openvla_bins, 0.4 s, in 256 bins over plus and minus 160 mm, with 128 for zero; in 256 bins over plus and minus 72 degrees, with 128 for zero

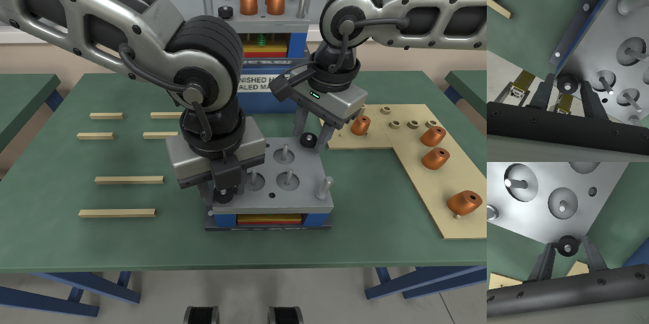R 126 -47 428, 0 61 79, -63 -61 48, 43. L -32 46 355, 0 62 79, 93 -29 22, 43. Base. Head 0 52. Camera 420, 0 -62 -79

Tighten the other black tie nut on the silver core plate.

128 128 128 128 128 128 0 128 128 128 128 127 127 1 128 128 128 128 128
